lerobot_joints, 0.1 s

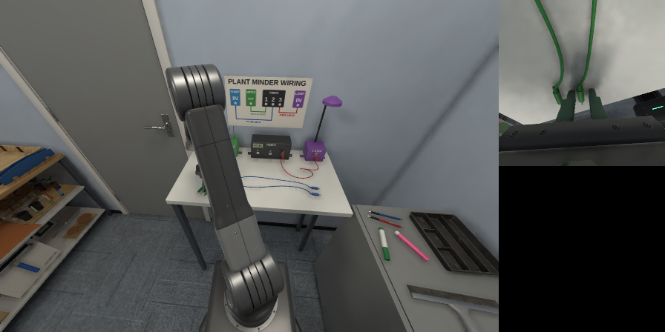R joints -28 42 87 18 65 -137, 449 207 895, -32 15 -94, -41 -91 0, 21. Torso joints 455. Base. Head 1 41. Camera -84 3 1505, 76 1 -65, 2 -100 0
{"j1.pos": -27.9, "j2.pos": 42.4, "j3.pos": 86.8, "j4.pos": 18.1, "j5.pos": 64.9, "j6.pos": -137.4, "grip.pos": 19, "t1.pos": 455.0, "forward.pos": 0.0, "left.pos": 0.0, "turn_left.pos": 0.0, "pan.pos": 1.1, "tilt.pos": 40.5}

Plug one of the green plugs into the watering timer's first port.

{"j1.pos": -27.9, "j2.pos": 42.4, "j3.pos": 86.8, "j4.pos": 18.1, "j5.pos": 64.9, "j6.pos": -137.4, "grip.pos": 0, "t1.pos": 455.0, "forward.pos": 0.1, "left.pos": 0.0, "turn_left.pos": 0.0, "pan.pos": 1.1, "tilt.pos": 40.5}
